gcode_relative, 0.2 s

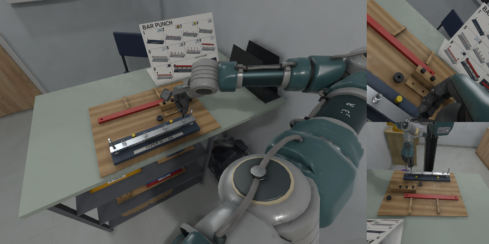R 391 -381 918, -3 -2 -100, 94 -34 -2, 6, tips 14 36 125, 24 56 125, 7 58 126, -10 43 56, -22 42 51. Base. Camera 103 -63 1348, 43 -48 -76, -75 -67 0

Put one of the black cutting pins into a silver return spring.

G91 G1 X-0.6 Y0.0 Z-5.6 A0.0 B0.0 C0.0 S0.0
